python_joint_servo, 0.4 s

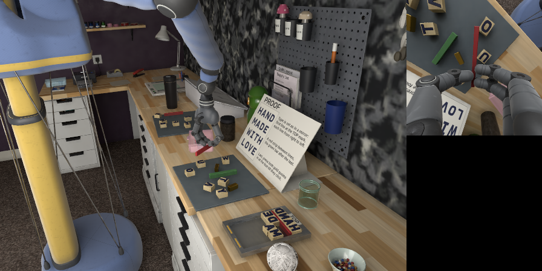R joints 77 67 -118 111 -54 -18 13, 534 -473 855, 0 0 -100, -44 90 0, 1, tips 0 -13 159, 15 10 160, -15 10 161. Torso joints 933. Base. Camera -36 -1573 1460, 41 82 -41, 89 -46 -4
arm.servo_j([1.346, 1.167, -2.058, 1.931, -0.937, -0.318, 0.227])
arm.gripper.move(0.001)
arm.move_thumb(0.000, -0.013, 0.159)
arm.move_index(0.015, 0.010, 0.160)
arm.move_middle(-0.015, 0.010, 0.161)
torso.move(0.933)
base.move(0.000, 0.000, 0.000)

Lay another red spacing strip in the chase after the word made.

arm.servo_j([1.366, 1.295, -2.097, 1.817, -0.879, -0.227, -0.131])
arm.gripper.move(0.000)
arm.move_thumb(0.000, -0.005, 0.154)
arm.move_index(0.015, 0.005, 0.157)
arm.move_middle(-0.015, 0.003, 0.157)
